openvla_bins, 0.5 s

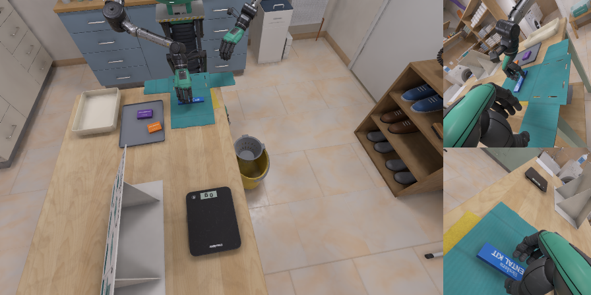R -159 -252 1061, 2 55 83, 15 82 -55, 38, tips 15 22 125, 21 74 125, 4 75 125, -13 76 122, -27 78 109. L 24 -474 1102, -14 69 71, 66 -47 59, 37, tips 15 -21 124, 21 -73 126, 4 -73 125, -13 -73 122, -27 -75 109. Base. Camera 1657, -2 -55 -83

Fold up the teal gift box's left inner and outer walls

109 83 120 127 104 93 110 128 128 128 128 128 128 128 128 128 128 128 128 128 128 128 128 128 128 128 128 128 99 128 128 128 128 128 128 128 128 128 128 128 128 128 128 128 128 128 128
